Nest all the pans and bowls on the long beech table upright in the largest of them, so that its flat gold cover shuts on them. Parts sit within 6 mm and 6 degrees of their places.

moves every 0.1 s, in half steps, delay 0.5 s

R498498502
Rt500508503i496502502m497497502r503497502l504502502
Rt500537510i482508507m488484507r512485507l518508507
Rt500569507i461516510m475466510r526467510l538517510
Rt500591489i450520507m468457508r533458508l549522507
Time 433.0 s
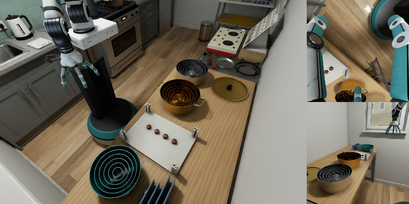C547 R399626414500600500562500579158t500410647i585472647m553573647r447573647l415472647e384500493

Rt500578476i455517502m471461503r531461502l545519502
Rt500546478i471511499r520475499l529512499
Rt500518489i494503500m493491499r507492499l506503500
Rt500505497i497501499m500500499r501499499l503501499
Rt500496503i494501492m497496491r504492491l507500492
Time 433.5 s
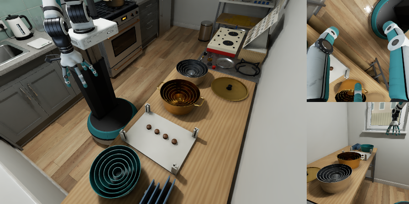C547 R399626414500600500562500579119t500444656i570479653m543559653r457560653l429479653e384500493

Rt500492505i488501474m497495474r502494474l509498473
Rt500481511i496497459m500498457r498499458l505496458
Rt500486509i504495464m504505462r497503464l498495463
Rt500488508i510495477m503507475r498505475l492495480
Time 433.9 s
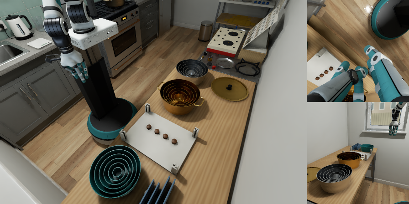C547 R399626414500600500562500579035t500520634i529495656m516523657r486524656l471497656e384500493

Rt500492504l494497494
Ri504499496m502503497r497503496l495498497
Ri500500499m501502498l500500498
Rt500485505i493502502l507502502
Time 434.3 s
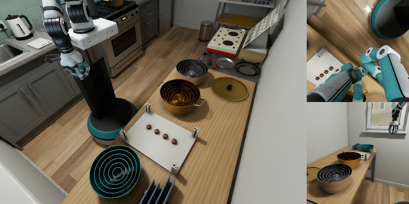C547 R399626414500600500562500579021t500517636i516497632m513514634r487516634l483497631e384500493

Rt500485505r500501500l507502502
Rt500485504i493502502l507502502
Rt500485503i493502502l507503502
Rt500485502i493502502l507503501
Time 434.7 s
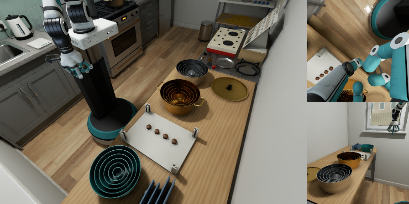C547 R399626414500600500562500579019t500502646i525492609m515521609r485520609l476492611e384500493

Rt500485502i493503501l507503501
Rt500485501i493503501l507502501
Rt500488500i493503501l507502501
Rt500493499i493502500l507502500
